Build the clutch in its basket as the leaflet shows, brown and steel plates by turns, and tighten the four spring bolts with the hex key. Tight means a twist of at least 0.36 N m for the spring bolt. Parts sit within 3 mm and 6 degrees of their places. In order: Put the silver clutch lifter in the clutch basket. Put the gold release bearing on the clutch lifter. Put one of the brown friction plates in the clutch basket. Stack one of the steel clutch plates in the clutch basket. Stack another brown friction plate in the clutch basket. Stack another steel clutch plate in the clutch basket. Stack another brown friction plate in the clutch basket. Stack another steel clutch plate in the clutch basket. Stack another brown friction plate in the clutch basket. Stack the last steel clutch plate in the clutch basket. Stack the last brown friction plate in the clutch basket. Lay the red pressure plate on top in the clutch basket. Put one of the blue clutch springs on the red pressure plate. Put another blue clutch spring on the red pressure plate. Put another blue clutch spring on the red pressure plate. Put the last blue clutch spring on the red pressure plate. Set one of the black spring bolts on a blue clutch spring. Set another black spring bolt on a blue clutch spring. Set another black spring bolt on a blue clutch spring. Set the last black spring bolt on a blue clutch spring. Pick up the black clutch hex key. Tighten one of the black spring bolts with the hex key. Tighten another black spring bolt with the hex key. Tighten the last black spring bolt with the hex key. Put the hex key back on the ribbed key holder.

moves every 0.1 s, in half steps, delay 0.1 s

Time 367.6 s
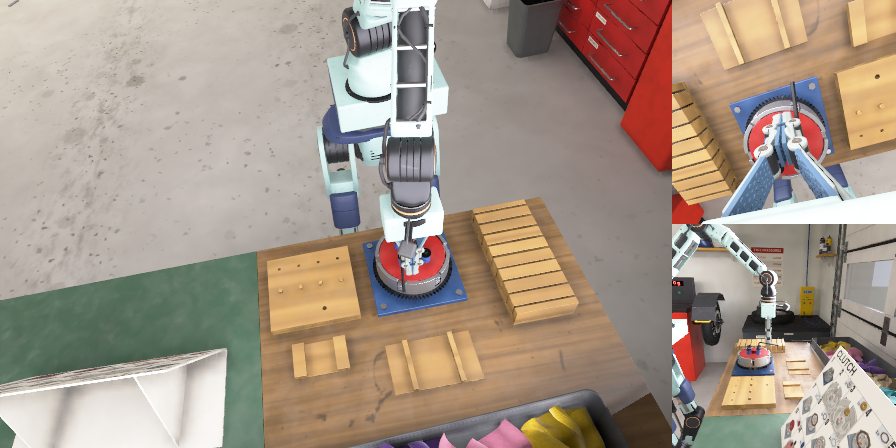C551 R502692373503600499401503490000e515569446

R450500585498484500500
R500498598498482500500
R544500591500482502500
R583500556502482502500
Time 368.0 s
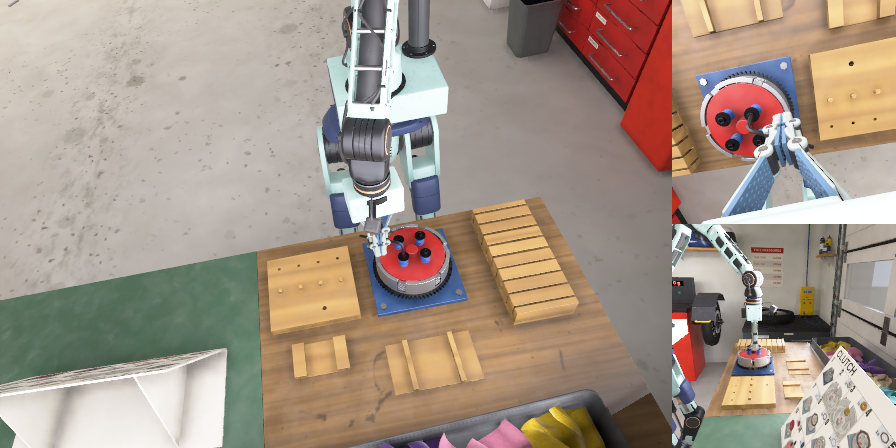C551 R492692388504600497403504478000e507561455

R600500512502484502500e542500513
R589500462502484500500
R564500424502484500500
R516500406502484500500
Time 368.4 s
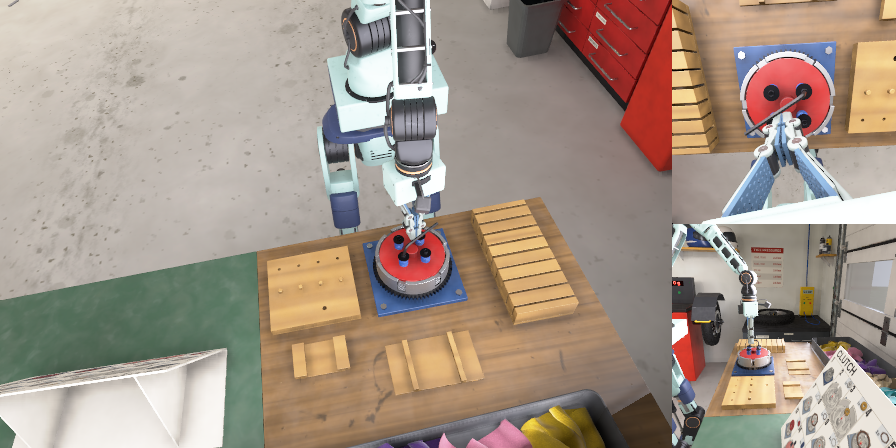C551 R512692391503600498406502465000e515560459

R474500407500482498500
R430500430500482498500
R401500468498482498500
R402500518498484498500
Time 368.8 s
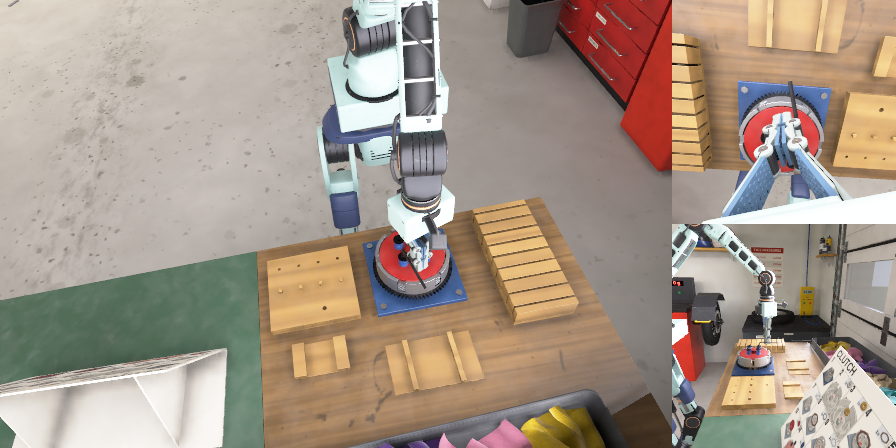C551 R508692373503600500412503453000e513568447

R422500562498484500500
R464500591498482502500
R508498598500482502500
R552498581500484502500
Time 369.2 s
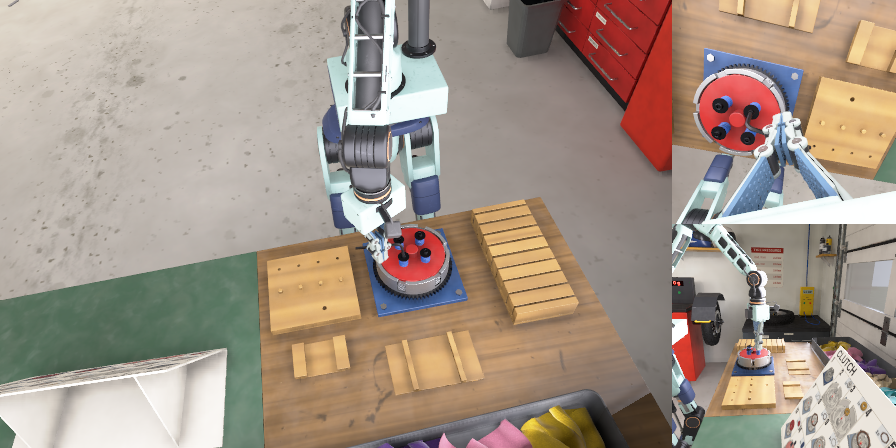C551 R493692383504600499418503442000e504563453

R585500552502484500500
R598502502502482500500
R591500456502482500500
R558500421502484500500
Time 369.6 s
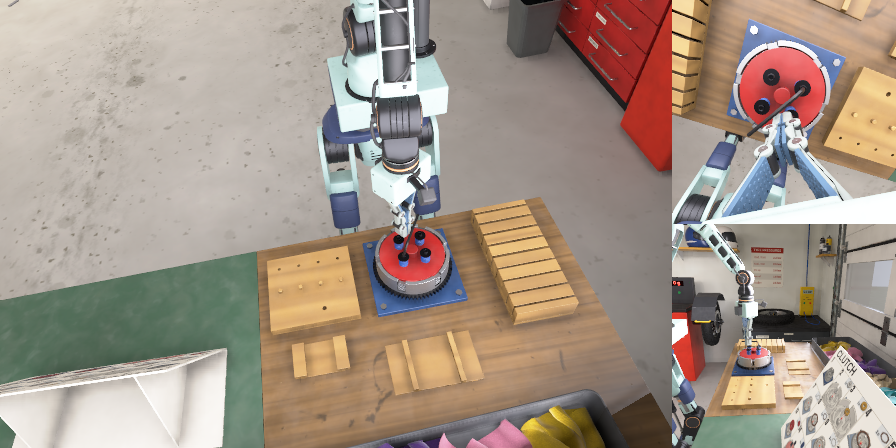C551 R509692394504600499427502432000e509559460

R522500403500484500500e518540436
R470500407500484498500e495538442
R432500428500482498500
R411498466498482498500
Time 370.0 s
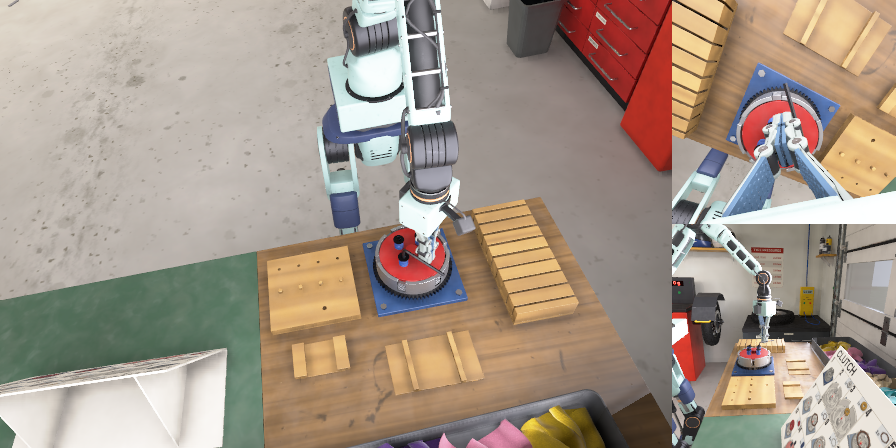C551 R515692375503600501436503423000e512566448

R410498500498484500500
R429500532498484500500
R451500547498482500500
R471500549500482502500
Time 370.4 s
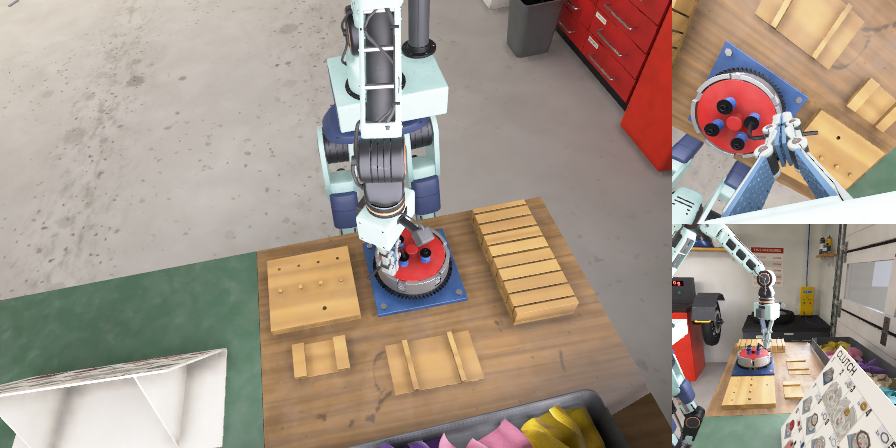C551 R498692373504600501446503416000e503567447

R485500544500484502500
R493502542502484500500
R495500538502484500500
R496496518502490502500
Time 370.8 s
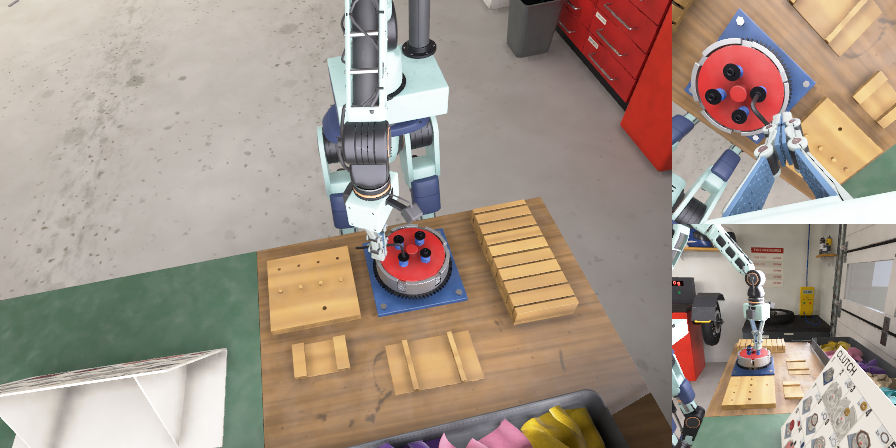C551 R495692382504600500458502409000e501562453

R496490504
R496476500
R500468500500500498526
R514476500496500486500
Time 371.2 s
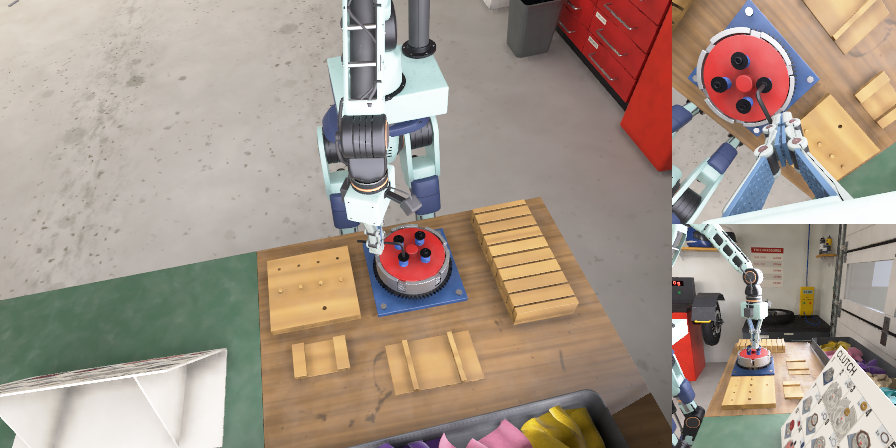C551 R494689384503600501462502407000e500561455

R524490503493500476500
R526496505492500482500
R526498507
R522500505
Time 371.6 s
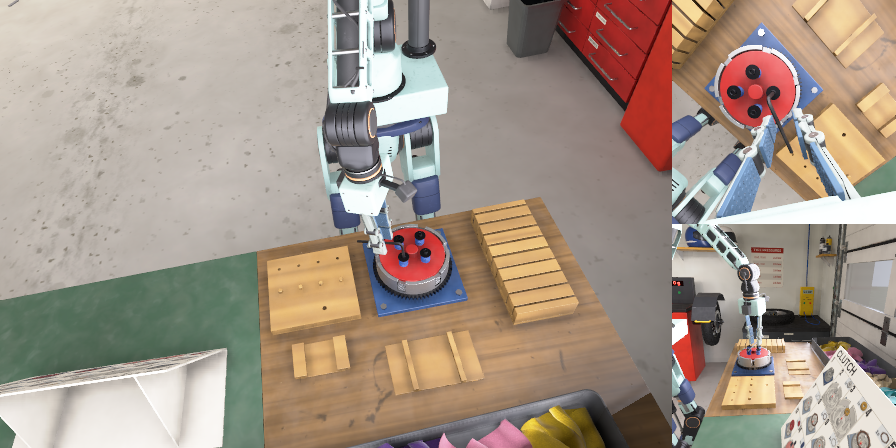C551 R498686384515599497463503407026e497559459

R512500502
R504500500
R502500500
hold
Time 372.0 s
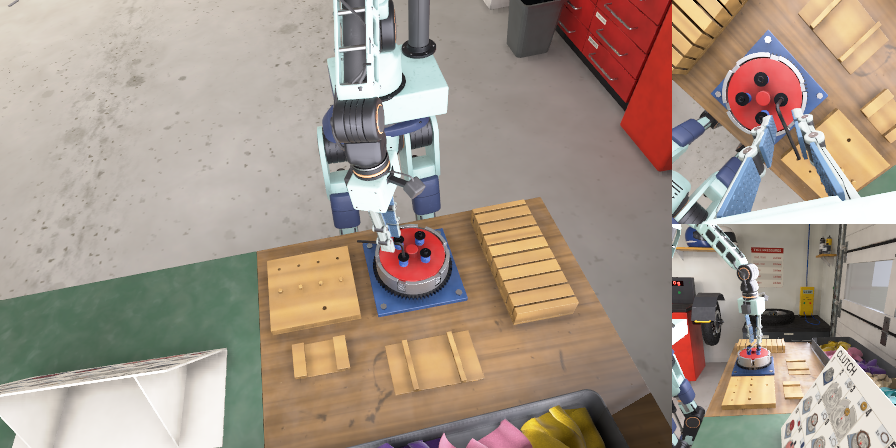C551 R501686385515599497463503407026e497558460

hold
R500508496500486500500
R498518494500474500500
R498526496500482500500
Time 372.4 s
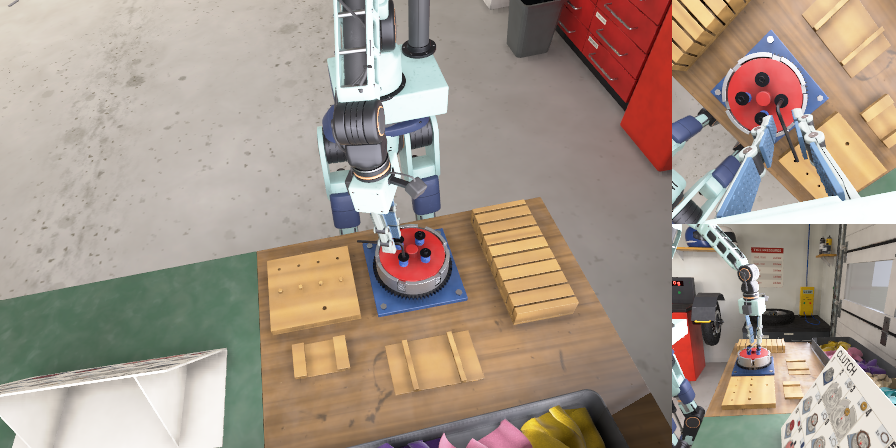C551 R502687385516599498469502405026e497559459

R500526500500494500500
R500518502
R500510500500500500474
R500504500
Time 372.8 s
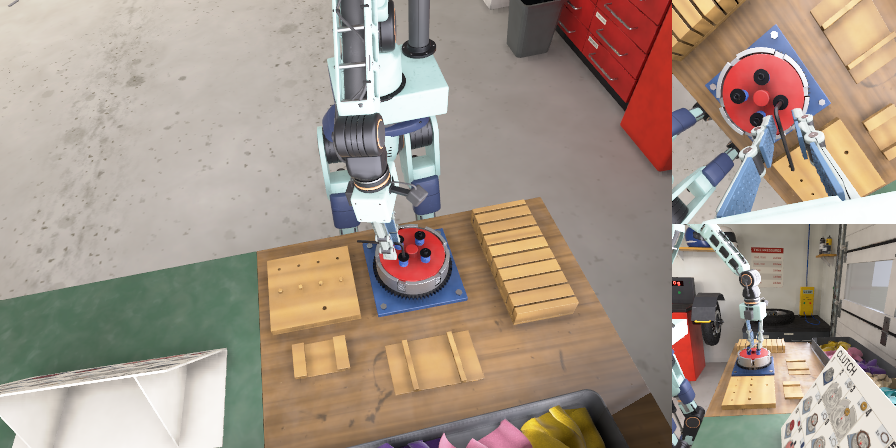C551 R502691385516599499475503403026e496561455

hold
hold
hold
hold
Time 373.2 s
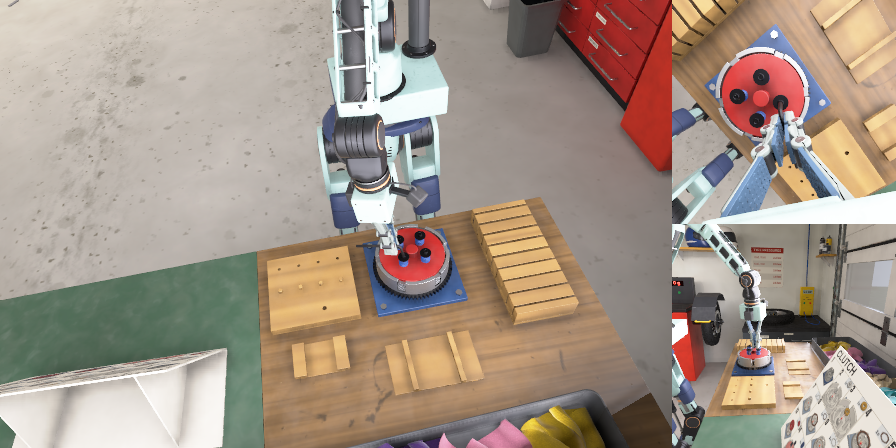C551 R502692385516599499475503403004e496561455

hold
R502498498502500508500
R504498498504502516500
R506498500506512516500
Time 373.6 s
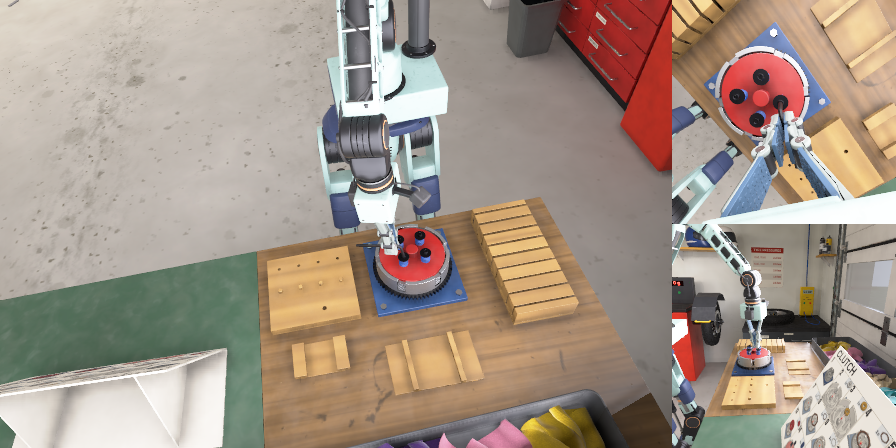C551 R502692384511599500474503403003e497561455

R506500502504526512500
R506500506502544506500
R506502510502562502500
R508502510500570498500
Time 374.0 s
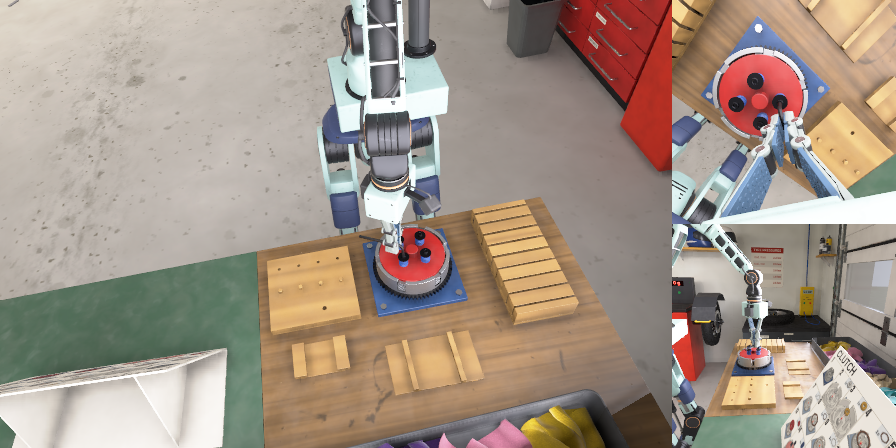C551 R502691385503600501452502412003e504561455

R508502510500572498500
R510502508500572498500
R510502506502572498500
R510502504502570498500e524502501
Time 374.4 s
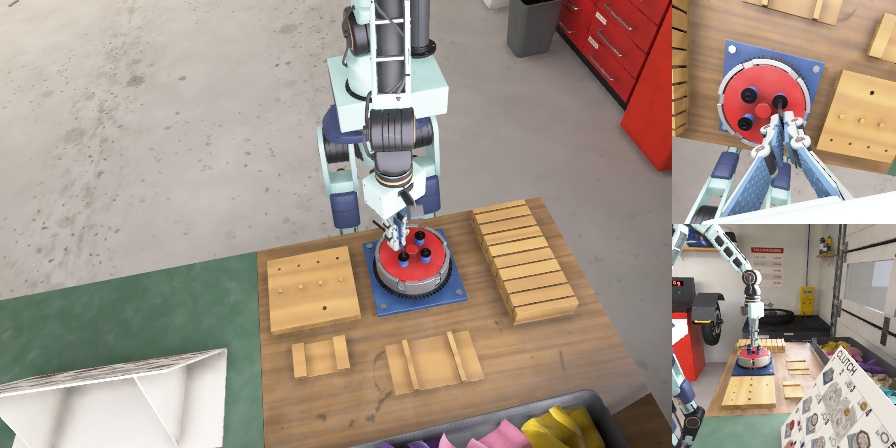C551 R502691387503600499414502448003e508561456

R510502504500568498500e524502503
R508502502498560498500
R506502502498552498500
R504502500500540498500
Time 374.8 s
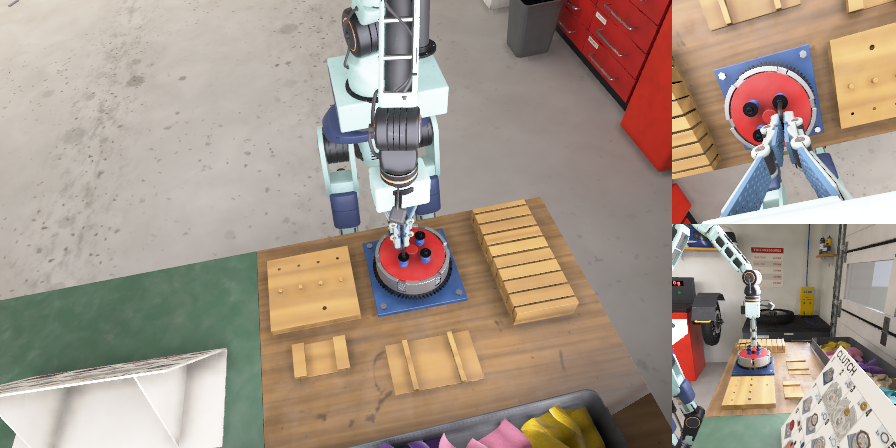C551 R502691389502600498400502490003e513561457

R502502500500530498500
R500502500498518498500
R500502502498510500500
hold
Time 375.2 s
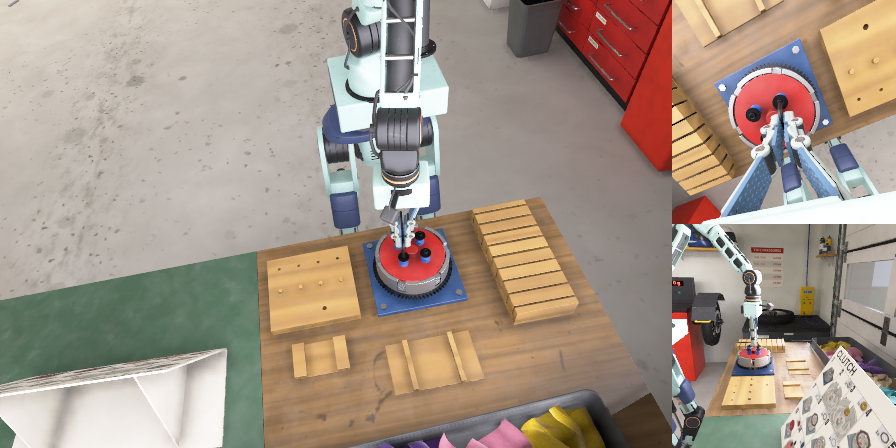C551 R502691390503600498400503506003e514561457

hold
R498502500498512498500
R500502500498520498500
R502502500498530500500
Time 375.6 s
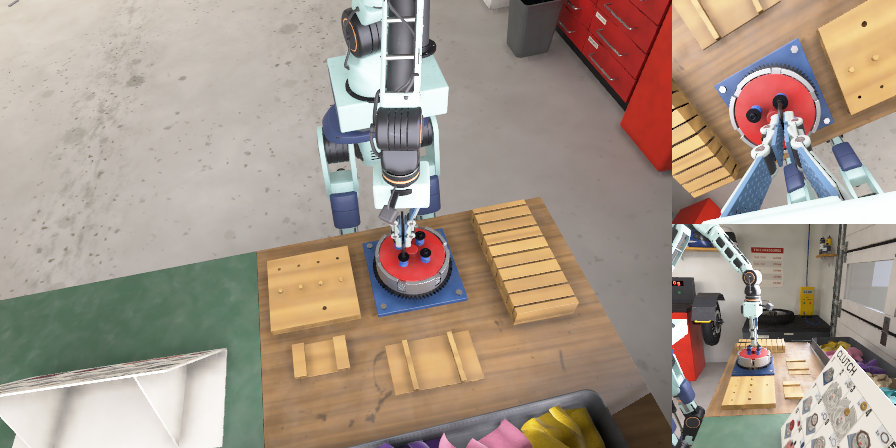C551 R502691390503600498401503511003e515561457

R502502500500538500500
R504502500500548500500
R504502500498556500500
R502502502498554500500
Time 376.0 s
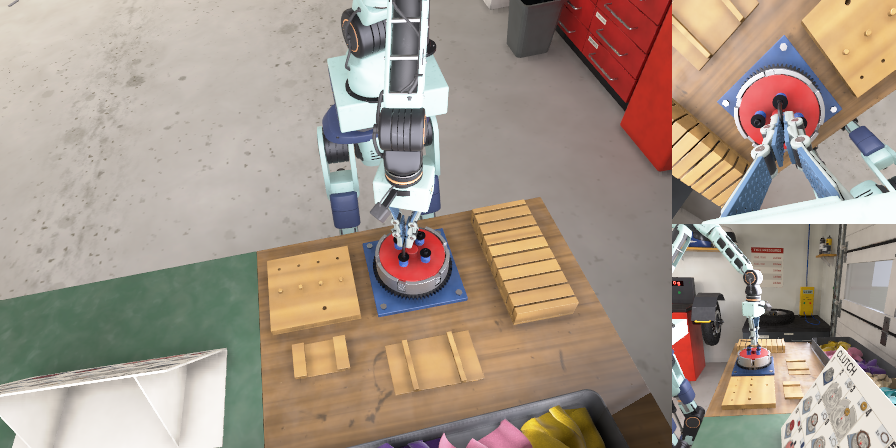C551 R503691391502600497407503538003e517562457

R500502502498544500500
R498502502498536500500
R498502504498528500500
R496502504500518502500
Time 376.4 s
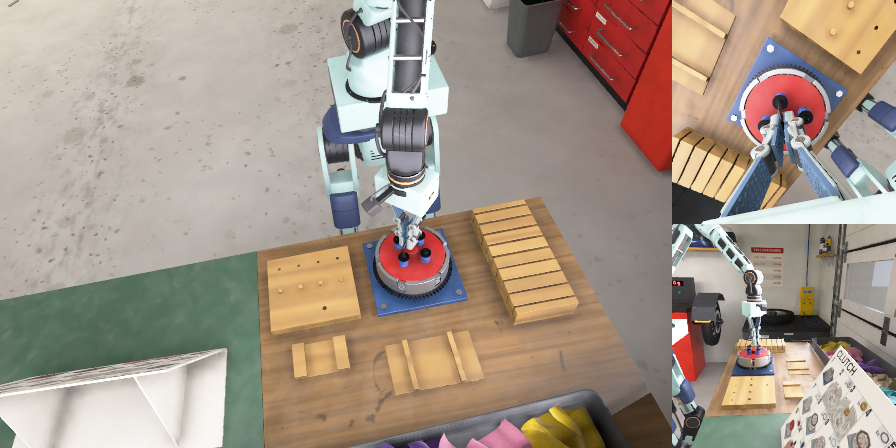C551 R504691391501600496421503561004e519563457

R496502506500510502500
hold
hold
R498502506500514500500
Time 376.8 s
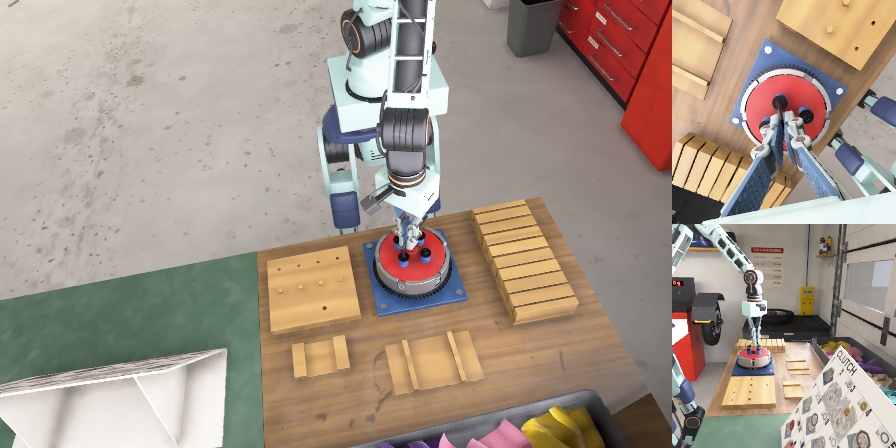C551 R504691391501600496423503563004e520563457

R498502506500522500500
R500502504500532502500
R502502504500540502500
R504502502500550500500
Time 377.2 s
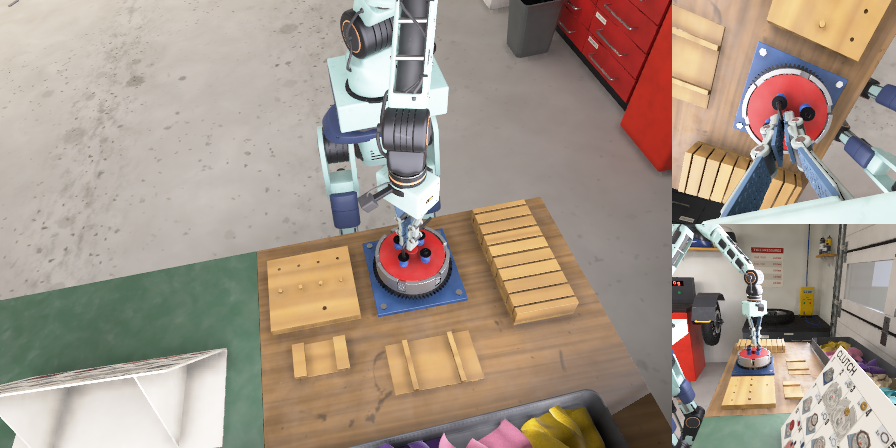C551 R504691392500600496433503574004e521563457

R504502502500556500500
R504502502500552500500
R504502502500546500500e524508499
R502502504502538500500
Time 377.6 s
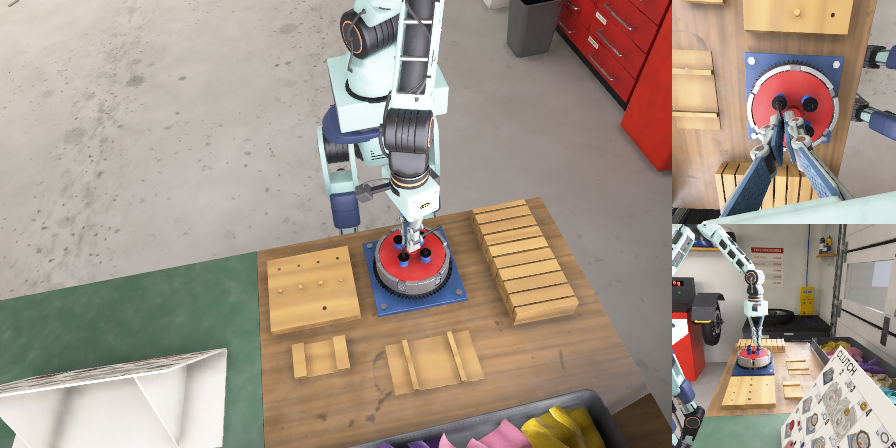C551 R506691392499600496462504592004e524564457

R502502504502528502500
hold
R502502506500510500500
hold
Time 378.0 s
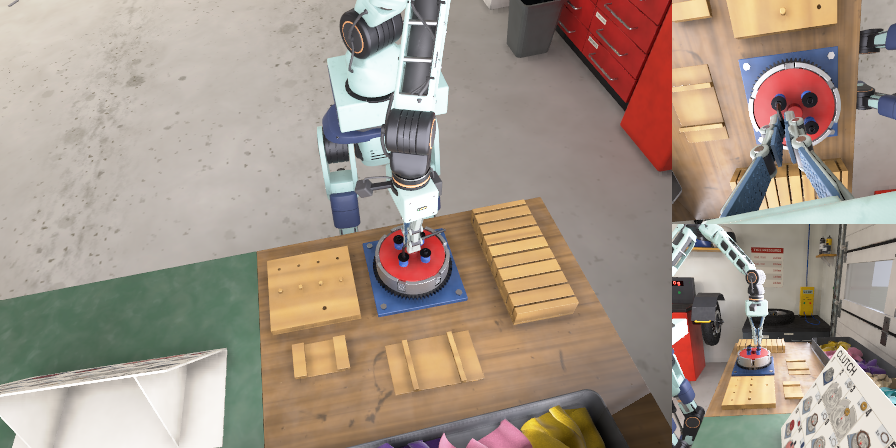C551 R506691392498600496474503596005e527565456

hold
R502502506502514500500
R502502504502524500500
R504502504502532500500
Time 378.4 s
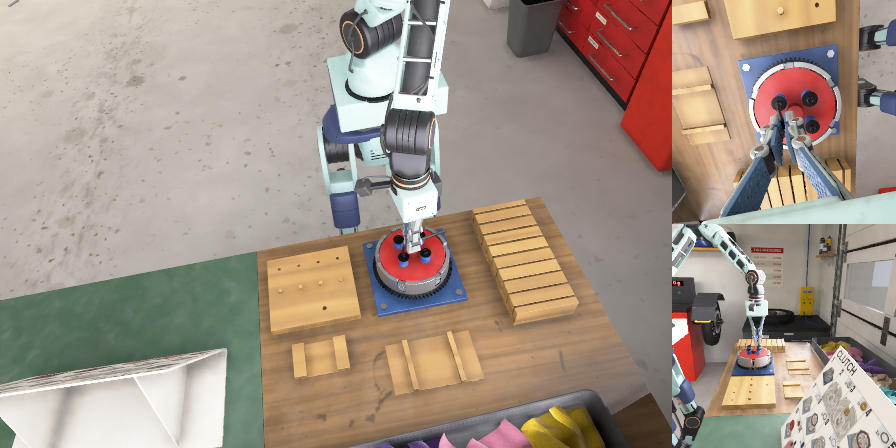C551 R507691392499600496478503598005e527565456

R504502502502540500500
R504502500502552500500
R504502498500558500500
R504504500500554500500
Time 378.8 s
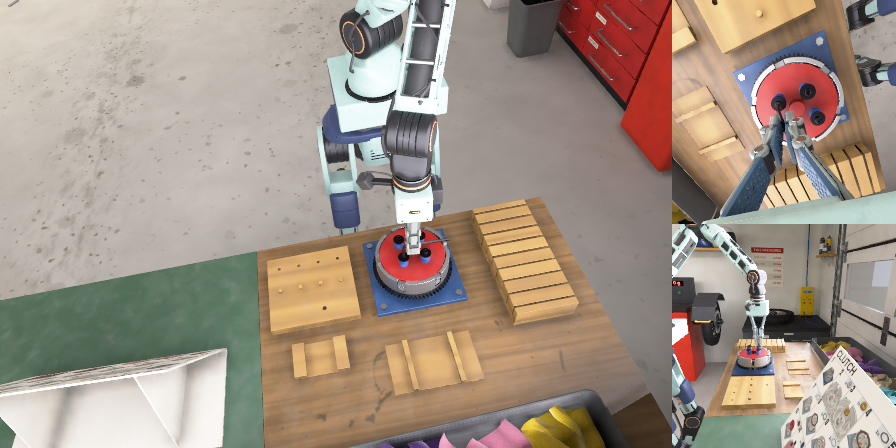C551 R508691392498600497506503600006e530567455

R504504500502546500500
R504504502502536500500
R504504502502528500500
R504504504500520500500
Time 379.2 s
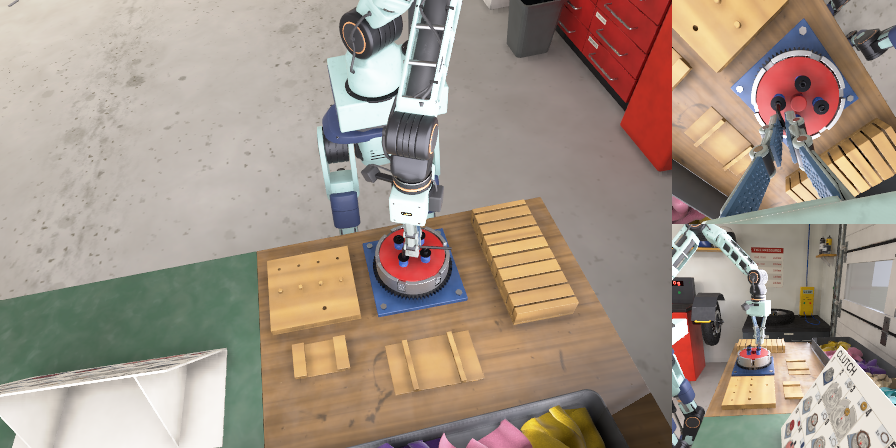C551 R509691391497600498532503595007e533568455

hold
R504504504
hold
R504504504502508500500
R504504502502516500500
